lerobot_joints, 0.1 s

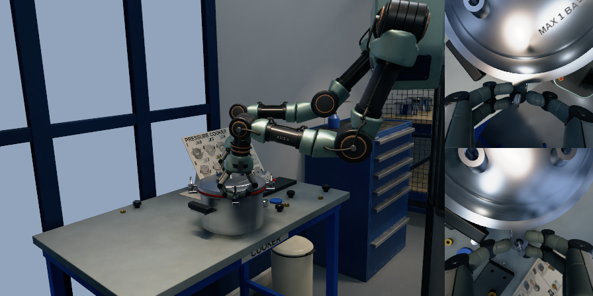R joints 36 -11 55 1 -85 -7, 614 -92 150, 7 18 -98, 97 22 11, 17, tips 0 -19 130, 12 15 132, -12 15 132. L joints 14 -7 90 -1 -94 24, 530 173 150, 16 -10 -98, -91 -39 -11, 17, tips 0 18 129, 12 -15 132, -12 -17 132. Torso joints 943. Base. Camera 182 1314 556, 31 -93 -20, -95 -31 -4
{"right_j1.pos": 36.0, "right_j2.pos": -11.3, "right_j3.pos": 54.5, "right_j4.pos": 0.7, "right_j5.pos": -85.4, "right_j6.pos": -7.0, "right_grip.pos": 13, "right_thumb_x.pos": 0.0, "right_thumb_y.pos": -18.8, "right_thumb_z.pos": 130.2, "right_index_x.pos": 11.5, "right_index_y.pos": 15.5, "right_index_z.pos": 132.2, "right_middle_x.pos": -11.5, "right_middle_y.pos": 14.9, "right_middle_z.pos": 131.7, "left_j1.pos": 13.6, "left_j2.pos": -6.6, "left_j3.pos": 89.5, "left_j4.pos": -0.8, "left_j5.pos": -93.6, "left_j6.pos": 23.8, "left_grip.pos": 14, "left_thumb_x.pos": 0.0, "left_thumb_y.pos": 18.3, "left_thumb_z.pos": 129.4, "left_index_x.pos": 11.5, "left_index_y.pos": -15.4, "left_index_z.pos": 131.6, "left_middle_x.pos": -11.5, "left_middle_y.pos": -16.5, "left_middle_z.pos": 131.7, "t1.pos": 942.8, "forward.pos": 0.0, "left.pos": 0.0, "turn_left.pos": 0.0}

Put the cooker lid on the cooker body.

{"right_j1.pos": 35.9, "right_j2.pos": -11.3, "right_j3.pos": 54.7, "right_j4.pos": 0.7, "right_j5.pos": -85.2, "right_j6.pos": -7.1, "right_grip.pos": 2, "right_thumb_x.pos": 0.0, "right_thumb_y.pos": -17.3, "right_thumb_z.pos": 129.2, "right_index_x.pos": 11.5, "right_index_y.pos": 13.5, "right_index_z.pos": 130.7, "right_middle_x.pos": -11.5, "right_middle_y.pos": 13.9, "right_middle_z.pos": 130.7, "left_j1.pos": 13.4, "left_j2.pos": -6.6, "left_j3.pos": 89.3, "left_j4.pos": -0.9, "left_j5.pos": -93.2, "left_j6.pos": 23.7, "left_grip.pos": 1, "left_thumb_x.pos": 0.0, "left_thumb_y.pos": 17.3, "left_thumb_z.pos": 128.4, "left_index_x.pos": 11.5, "left_index_y.pos": -14.4, "left_index_z.pos": 130.6, "left_middle_x.pos": -11.5, "left_middle_y.pos": -15.0, "left_middle_z.pos": 130.7, "t1.pos": 942.8, "forward.pos": -0.1, "left.pos": -0.1, "turn_left.pos": 0.0}
